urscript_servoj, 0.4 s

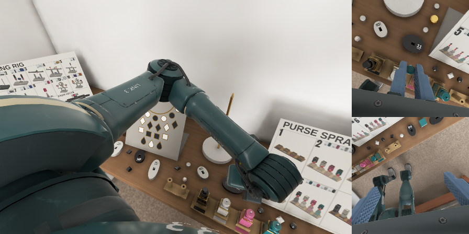R joints -21 137 35 115 -49 77 -137, 373 -242 413, 0 0 -100, 0 -100 0, 110. L joints 81 21 -103 120 -125 96 -52, 385 71 171, 37 20 -91, 46 -89 -1, 14. Torso joints 449. Base. Head 42 42. Camera 92 56 623, 55 50 -67, 67 -74 0
servoj([-0.3622, 2.3855, 0.6039, 2.0156, -0.8469, 1.3423, -2.3856]) # right
rq_move(0) # right
servoj([1.4173, 0.3715, -1.7927, 2.0864, -2.1742, 1.6799, -0.9045]) # left
rq_move(223) # left
set_torso([0.449])
set_base([0.000, 0.000, 0.0000])
set_head([0.7331, 0.7326])

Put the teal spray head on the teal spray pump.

servoj([1.3727, 0.0886, -1.8136, 1.8572, -2.2061, 1.6272, -0.9811]) # left
rq_move(255) # left
set_base([0.000, 0.000, 0.0001])
set_head([0.7318, 0.7326])
